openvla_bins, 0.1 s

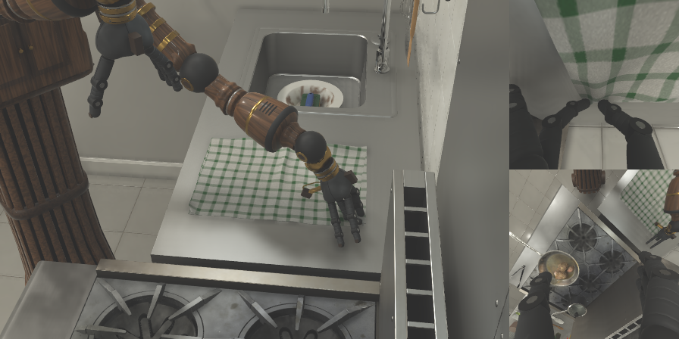R -209 -133 1173, 4 77 64, 80 -41 43, 126, tips 0 -75 145, 23 74 147, 0 74 147, -23 74 147. L 261 115 1704, 55 72 42, 28 -63 72, 11, tips 0 15 145, 23 -102 129, 0 -14 147, -23 -103 129. Camera 1225, -4 -77 -64

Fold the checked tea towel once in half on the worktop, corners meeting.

128 128 128 128 128 128 255 128 128 128 128 128 128 128 128 128 128 128 128 128 128 128 128 128 128 0 128 127 128 128 128 128 128 129 127 128 128 128
